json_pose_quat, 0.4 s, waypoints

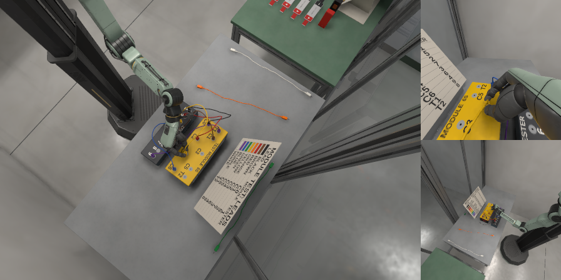R 361 -558 134, 40 -45 -80, -74 -67 0, 0, tips 18 44 148, 29 68 151, 9 54 75, -13 52 67. Base. Camera 455 -776 1289, 3 22 -98, 99 -11 0
{"arm": {"position": [0.361, -0.558, 0.134], "rotation": [0.130, 0.867, -0.384, 0.290], "gripper": 0.000, "thumb": [0.018, 0.044, 0.148], "index": [0.029, 0.068, 0.151], "middle": [0.009, 0.054, 0.075], "ring": [-0.013, 0.052, 0.067]}, "base": [0.000, 0.000, 0.000]}

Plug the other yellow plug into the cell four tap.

{"arm": {"position": [0.361, -0.559, 0.131], "rotation": [0.129, 0.867, -0.385, 0.288], "thumb": [0.026, 0.079, 0.132], "index": [0.028, 0.034, 0.132], "ring": [-0.014, 0.052, 0.067]}}
